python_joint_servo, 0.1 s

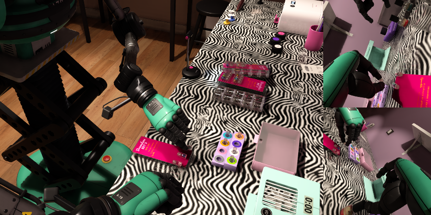R joints -59 116 28 83 26 45 36, 558 -319 115, 48 32 -82, 24 85 47, 40, tips 15 9 125, 15 84 126, 6 43 74, -10 40 66, -22 40 60. L joints 35 11 -64 98 -26 -51 26, 520 -115 60, 66 7 -75, -55 72 -43, 0, tips 15 -37 125, 16 -57 126, 6 -44 68, -10 -41 60, -22 -40 55. Torso joints 230. Camera 658 -594 614, -28 70 -66, 93 37 0
right.servo_j([-1.022, 2.017, 0.482, 1.452, 0.452, 0.779, 0.622])
right.gripper.move(0.040)
right.move_thumb(0.015, 0.009, 0.125)
right.move_index(0.015, 0.084, 0.126)
right.move_middle(0.006, 0.043, 0.074)
right.move_ring(-0.010, 0.040, 0.066)
right.move_little(-0.022, 0.040, 0.060)
left.servo_j([0.612, 0.194, -1.124, 1.704, -0.447, -0.884, 0.460])
left.gripper.move(0.000)
left.move_thumb(0.015, -0.037, 0.125)
left.move_index(0.016, -0.057, 0.126)
left.move_middle(0.006, -0.044, 0.068)
left.move_ring(-0.010, -0.041, 0.060)
left.move_little(-0.022, -0.040, 0.055)
torso.move(0.230)

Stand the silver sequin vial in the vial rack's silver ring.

right.gripper.move(0.039)
right.move_thumb(0.015, 0.008, 0.124)
right.move_little(-0.021, 0.039, 0.059)
left.servo_j([0.574, 0.145, -1.055, 1.677, -0.490, -0.904, 0.567])
left.move_thumb(0.016, -0.043, 0.123)
left.move_index(0.017, -0.051, 0.124)
left.move_middle(0.006, -0.044, 0.067)
